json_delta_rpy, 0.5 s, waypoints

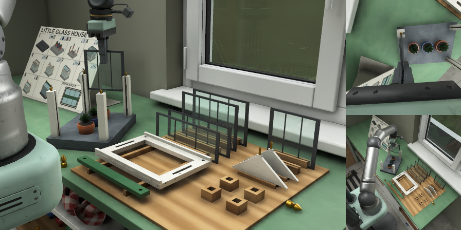R 558 426 989, -1 0 -100, -82 -57 0, 2. Camera -117 -582 1209, 66 68 -32, 72 -69 0

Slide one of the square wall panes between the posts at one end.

{"arm": {"position": {"x": 0.0, "y": -0.2, "z": -66.0}, "rotation": {"roll": 0.0, "pitch": -0.1, "yaw": 0.0}, "grip": 0.00}}
